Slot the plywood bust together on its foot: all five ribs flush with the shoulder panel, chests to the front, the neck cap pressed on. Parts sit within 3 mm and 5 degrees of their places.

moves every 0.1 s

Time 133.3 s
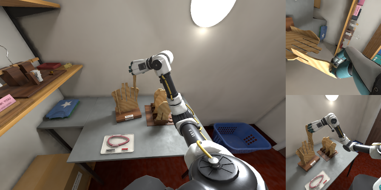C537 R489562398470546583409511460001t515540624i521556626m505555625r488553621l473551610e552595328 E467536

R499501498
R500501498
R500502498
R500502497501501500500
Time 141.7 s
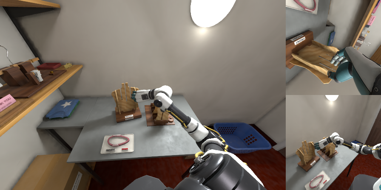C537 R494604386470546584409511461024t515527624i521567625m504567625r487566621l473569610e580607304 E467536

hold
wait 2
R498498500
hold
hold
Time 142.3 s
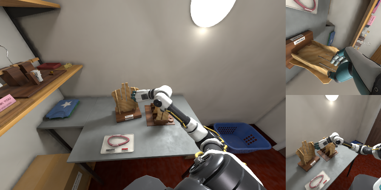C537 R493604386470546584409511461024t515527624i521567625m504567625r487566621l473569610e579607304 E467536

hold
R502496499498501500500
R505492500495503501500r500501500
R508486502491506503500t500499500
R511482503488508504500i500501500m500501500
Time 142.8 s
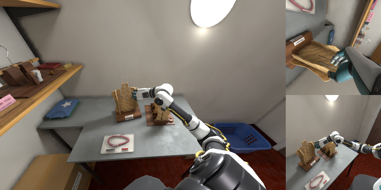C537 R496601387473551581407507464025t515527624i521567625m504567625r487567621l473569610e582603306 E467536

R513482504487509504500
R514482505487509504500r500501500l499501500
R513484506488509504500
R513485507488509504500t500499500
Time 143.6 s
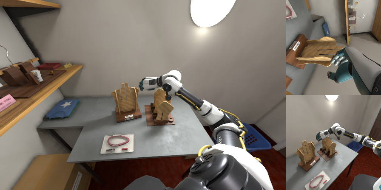C537 R508591392483576563401486491028t515526624i521568625m504568625r487569621l472570609e591584312 E467536

R513492509488509506500i500501500
R513493509488509506500t500499500i500501500m500501500r500501500
R514492509489509505500t500499500
R515492510488510505500t500499500i500501500m500501500r500501500
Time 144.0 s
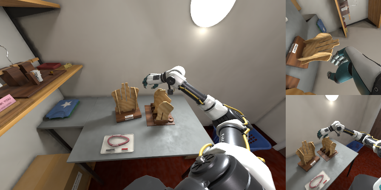C537 R514589395484584552403478507030t515525624i521569625m504569625r487570621l472572609e593579313 E467536

R515493510488510506500t500499500
R514494509489509506500t500499500i500501500m500501500r500501500l500501500
R513495508489509506500t500499500
R512495509489510506500t500499500i500501500m500501500r500501500
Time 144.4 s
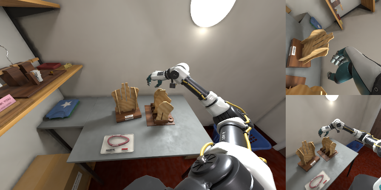C537 R520587399483591539407472524031t515524624i521570625m504570625r487571621l472573609e593577314 E467536

R512497508489510506500t500499500l500501500
R513498508489509507500t500499500i500501500m500501500r500501500
R514499508489509507500
R514499508489510507500t500499500i500501500m500501500r500501500l500501500
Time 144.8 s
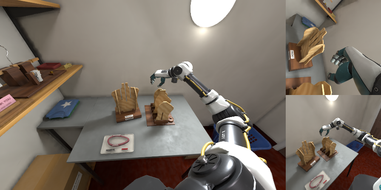C537 R525587402479594528413469539033t515523624i521571625m504571625r487571621l472573609e592576315 E467536

R513499508489510507500t500499500
R514499508490510507500t500498500m500501500r500501500l500501500
R514501507490510507500
R514501508490509507500i500501500m500501500r500501500l500501500
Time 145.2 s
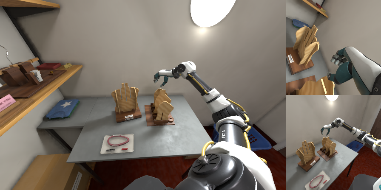C537 R531588406471595515425468558036t515522624i521572625m504572625r487573621l472574609e592575315 E467536

R514501509489509507500
R513501509489510508500m500501500l500501500
R514502508490510508500
R515502508490510508500t500499500i500501500r500501500
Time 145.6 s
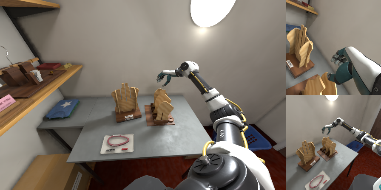C537 R537589409462592505437470572037t515521624i521573625m504573625r487573621l472575609e590576316 E467536

R515503507490510507500
R514505506490510508500l500501500
R514507506490509508500
R514508507491509508500
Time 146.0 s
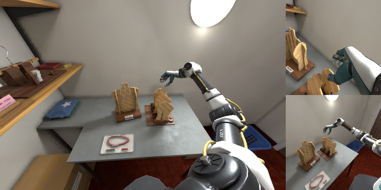C537 R543592413452588498451475584038t515520624i521574625m504573625r487574621l473576609e589577317 E467536

R513509507491510509500
R513509506491510509500t500499500m500501500
R513510506491509509500
R512511506491509509500
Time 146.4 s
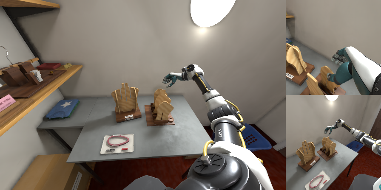C537 R547595416441581494465481592039t515520624i521574625m504574625r487574621l473576609e588578318 E467536

R511514505491509509500
R510517505491509508500i500501500r500501500
R509521505491509508500
R508524505492509508500
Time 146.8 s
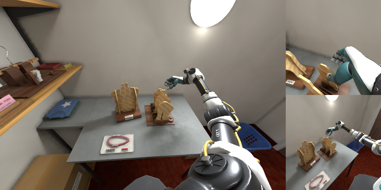C537 R552603419429570492480491598040t514520624i521574625m504574625r487575621l473576609e585580319 E467536

R507524504493508508500
R506521503494506506500
R503515501496505504500
R502510499497503503500
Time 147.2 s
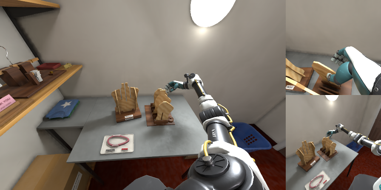C537 R555612421422563493490499600040t514520624i521574625m504574625r487575621l473576609e582583320 E467536

R501504498
hold
hold
hold
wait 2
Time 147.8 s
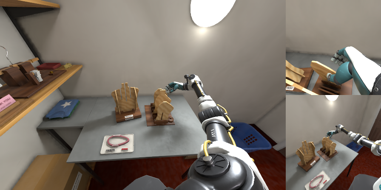C537 R555614422421561493491500600040t514520624i521574625m504574625r487575621l473576609e581583321 E467536

R500497496
hold
hold
hold
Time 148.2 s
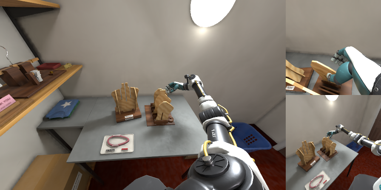C537 R555614421421561493491500600040t514520624i521574625m504574625r487575621l473576609e581583320 E467536

R495501496500501500500t501504500i500495500m500496500r500495500l500496500
R491503495i500498500m500499500r500494500l500495500
R489505494500501499500i500496500m500496500r500496500l500497500
R490504495t500504500i500495500m500495500r500495500l500496500
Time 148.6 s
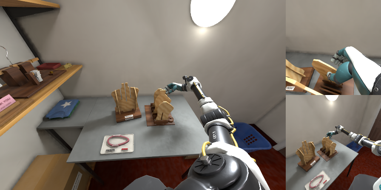C537 R552616420422562494492500600033t515523624i521571625m504571625r487570621l473572609e583584318 E467536

R493502496501501500500l500496500
Rt500503500i500495500m500495500
Rt500501500i500499500m499500500
Rt500505499i499496499m500499499
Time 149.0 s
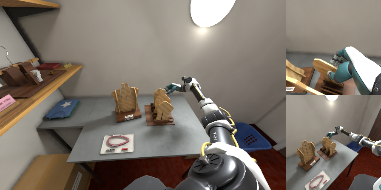C537 R551617420422562495493500600025t515526624i521566625m504567625r487566621l473568609e584585317 E467536

Rt500502500i500499500m500499500
R498499497t500504499i500497499m500498500
R496501497t501509498i500495499m500496500
R494502497t500501500i500499500m501500500
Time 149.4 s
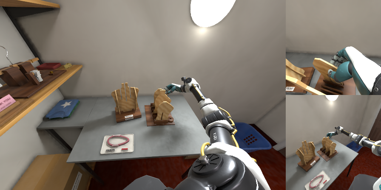C537 R550617420422562495493500600015t516533623i521561624m504564625r487566621l473568609e584586317 E467536

R492502498499500500500t500505500i500498500m500499500
R492502498t499494502i500504501m500502501
R493502499
R495501498m500501500
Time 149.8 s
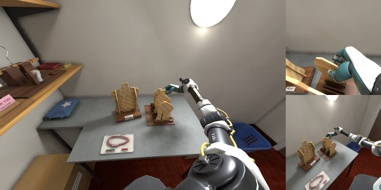C537 R547619420421562494493501600021t515529624i521564625m504565626r487566621l473568609e583587317 E467536

Rt500498500
hold
hold
Rt500505500i500495500m500495500r500495500l500495500
hold
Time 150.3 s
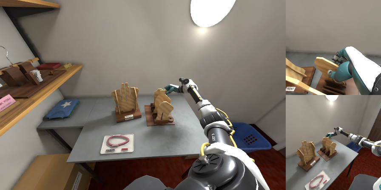C537 R547619420421562494493501600018t515530624i521563625m504563625r487564621l473566610e583588317 E467536

Ri500495500m500495500r500495500l500494500
Rt500504500i500495500m500495500r500495500l500494500
Rt500504500i500495500m500495500r500495500l500494500
Rt500504500i500495500m500495500r500495500l500494500
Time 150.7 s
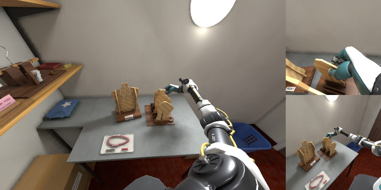C537 R547619420421562494493501600008t515535624i521557626m504557625r487558622l473559610e583588317 E467536

Rt500504500i500494500m500495500r500495500l500494500
Ri500494500m500495500r500495500
Rt500504499i500498499m500499499r500494500l500496500
Rt501511496i499496497m500499498
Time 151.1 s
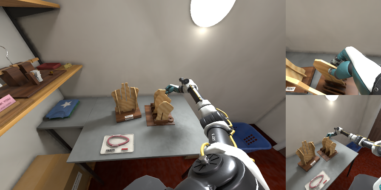C537 R547619420421562494493500600003t515535625i521552626m504554625r487553622l472553610e583588317 E467536

Rt502518493i499493496m500498498r501497499
Rt502519493m500497498r501496499l500498499
Rt502519493i500492496m500495498r501496498l501498499
hold
R499496498r501495498
R499493498i499492497m501496499r501496498
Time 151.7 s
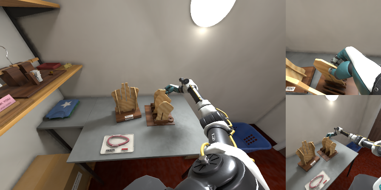C537 R547619420422562494493500600001t515537624i521553625m504553625r487553622l472553609e583588317 E467536

R499489498
R500485498
R501481498
R501477497
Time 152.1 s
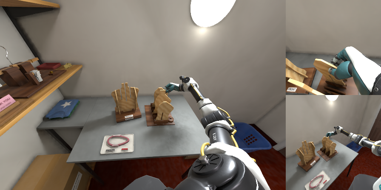C537 R547614420422562494493500600001t515537624i521553625m504553625r487553622l472553609e584586317 E467536

R501473497
R501472497
R499472497
R498477498
